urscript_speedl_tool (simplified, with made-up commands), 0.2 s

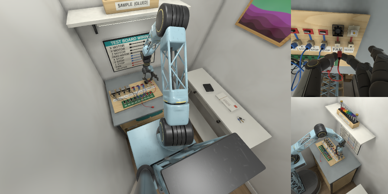R 36 798 721, 12 96 -25, 92 -1 40, 3, tips 0 -15 175, 30 95 176, 0 11 177, -30 95 176. Base. Camera 901, 0 84 54, 100 0 0

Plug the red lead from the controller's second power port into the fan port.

speedl(in_tool([0.008, -0.025, 0.011, 0.01, -0.58, 0.00]), a=5)
rq_move(255)
set_thumb([0.000, 0.000, 0.000])
set_index([0.000, 0.000, 0.000])
set_middle([0.000, 0.000, 0.000])
set_ring([0.000, 0.000, 0.000])
set_base([0.000, 0.000, 0.00])
